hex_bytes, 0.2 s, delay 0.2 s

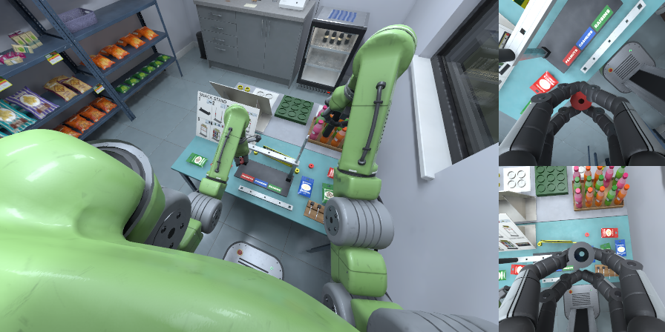R 279 378 404, 19 91 38, 89 0 -46, 17, tips 18 -16 146, 18 17 146, -18 5 145, -18 -5 145. L -42 631 406, 0 100 0, 28 0 -96, 0, tips 19 1 146, 18 -6 147, -18 -7 145, -18 8 147. Base. Camera 918, 0 86 51, 100 0 0

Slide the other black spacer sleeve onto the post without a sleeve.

8128218158067FB803FC48008008008008008008008008008008008008218048038017F8800FFF8008008008008008008008008008008008007ED8C57FF
